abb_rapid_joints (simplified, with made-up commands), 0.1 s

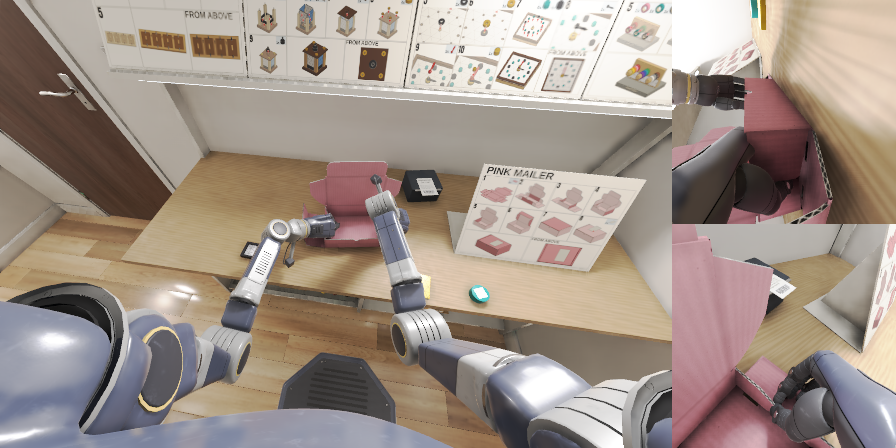R joints -26 34 10 62 -34 -78 94, 601 -102 821, 23 24 -94, 37 -92 -14, 6, tips 18 39 123, 21 51 121, 4 69 124, -12 69 121, -28 62 109. L joints 24 16 -28 71 64 -47 -132, 586 105 804, 79 -5 -62, 2 100 -5, 0, tips 14 -44 122, 23 -57 126, 6 -54 124, -11 -43 56, -22 -42 51. Torso joints 620. Base. Camera 102 11 1472, 59 8 -80, 14 -99 0
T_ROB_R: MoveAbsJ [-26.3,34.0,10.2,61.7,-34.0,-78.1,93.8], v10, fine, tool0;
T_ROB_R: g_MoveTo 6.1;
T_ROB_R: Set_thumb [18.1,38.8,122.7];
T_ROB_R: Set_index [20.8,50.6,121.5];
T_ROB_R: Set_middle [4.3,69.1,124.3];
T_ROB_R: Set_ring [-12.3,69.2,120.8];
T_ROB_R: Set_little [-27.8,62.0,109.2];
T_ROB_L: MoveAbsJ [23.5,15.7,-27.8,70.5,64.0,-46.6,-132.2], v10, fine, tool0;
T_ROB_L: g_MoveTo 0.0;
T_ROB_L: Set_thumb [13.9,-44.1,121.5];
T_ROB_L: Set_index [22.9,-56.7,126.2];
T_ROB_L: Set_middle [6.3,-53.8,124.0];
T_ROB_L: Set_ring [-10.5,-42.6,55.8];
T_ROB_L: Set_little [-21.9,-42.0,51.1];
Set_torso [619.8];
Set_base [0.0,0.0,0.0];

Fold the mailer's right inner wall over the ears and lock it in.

T_ROB_R: MoveAbsJ [-27.8,33.9,8.2,57.9,-39.8,-77.5,100.8], v200, fine, tool0;
T_ROB_R: g_MoveTo 0.0;
T_ROB_R: Set_thumb [18.3,60.0,113.3];
T_ROB_R: Set_index [19.8,48.5,120.6];
T_ROB_R: Set_middle [4.4,59.9,122.8];
T_ROB_R: Set_ring [-12.2,67.3,120.8];
T_ROB_R: Set_little [-27.7,61.5,109.2];
T_ROB_L: MoveAbsJ [23.1,16.3,-28.0,68.8,64.6,-46.7,-132.7], v80, fine, tool0;
T_ROB_L: Set_thumb [20.3,-77.6,101.0];
T_ROB_L: Set_index [18.6,-31.9,114.1];
T_ROB_L: Set_middle [4.6,-35.4,113.2];
T_ROB_L: Set_ring [-10.7,-42.9,55.4];
T_ROB_L: Set_little [-21.3,-41.3,51.2];
Set_torso [618.9];
